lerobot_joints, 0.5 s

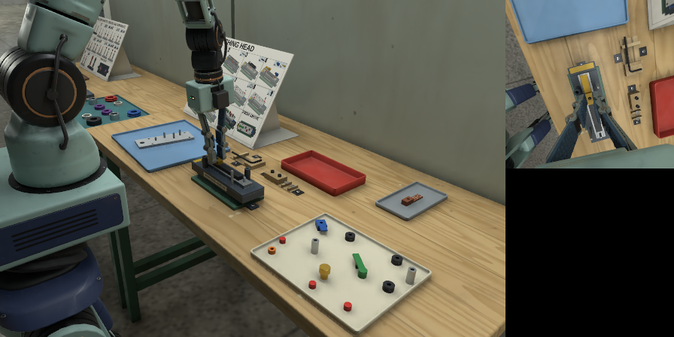R joints 0 27 21 126 -24 28 -51, 413 118 88, 7 -1 -100, 100 1 7, 15. Torso joints 430. Base. Camera -107 -693 522, 55 71 -45, 79 -61 1
{"j1.pos": 0.2, "j2.pos": 26.5, "j3.pos": 21.0, "j4.pos": 125.9, "j5.pos": -23.8, "j6.pos": 27.6, "j7.pos": -51.1, "grip.pos": 11, "t1.pos": 430.1, "forward.pos": 0.0, "left.pos": 0.0, "turn_left.pos": 0.0}

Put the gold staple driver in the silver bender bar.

{"j1.pos": -0.3, "j2.pos": 27.3, "j3.pos": 20.4, "j4.pos": 126.0, "j5.pos": -24.5, "j6.pos": 26.6, "j7.pos": -50.7, "grip.pos": 8, "t1.pos": 430.1, "forward.pos": -0.1, "left.pos": -0.1, "turn_left.pos": 0.0}
